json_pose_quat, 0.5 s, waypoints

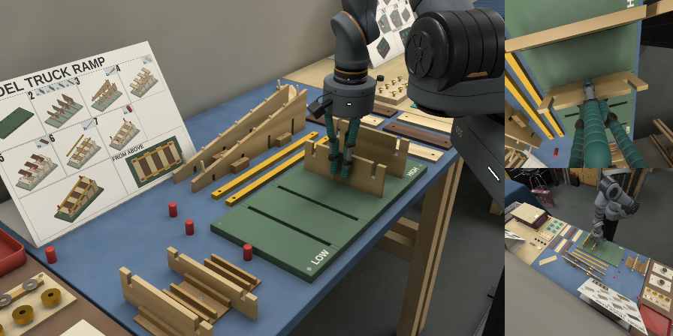R 293 -237 35, -1 0 -100, -99 17 1, 15. Base. Camera 487 691 572, -1 -87 -50, -100 1 0
{"arm": {"position": [0.293, -0.237, 0.035], "rotation": [0.002, 0.645, -0.764, -0.003], "gripper": 0.015}, "base": [0.000, 0.000, 0.000]}

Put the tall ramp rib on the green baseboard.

{"arm": {"position": [0.293, -0.237, 0.034], "rotation": [0.001, 0.645, -0.764, -0.003], "gripper": 0.034}}
